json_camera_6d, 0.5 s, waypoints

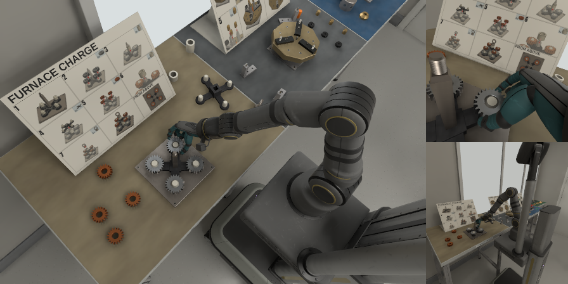R -116 6 938, -46 64 62, -67 -70 23, 35, tips 13 6 105, 12 69 105, 5 38 52. Base. Camera 912, 10 -40 -91
{"arm": {"position": [-0.116, 0.006, 0.938], "rotation": [-0.584, 0.307, -0.751, -0.671, -0.704, 0.234], "gripper": 0.035, "thumb": [0.013, 0.006, 0.105], "index": [0.012, 0.069, 0.105], "middle": [0.005, 0.038, 0.052]}, "base": [0.000, 0.000, 0.000]}

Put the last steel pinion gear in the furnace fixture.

{"arm": {"position": [-0.117, 0.009, 0.944], "rotation": [-0.585, 0.307, -0.751, -0.670, -0.705, 0.234], "gripper": 0.039, "thumb": [0.013, 0.003, 0.105], "index": [0.013, 0.072, 0.105], "middle": [0.005, 0.038, 0.052]}, "base": [0.000, 0.000, 0.000]}
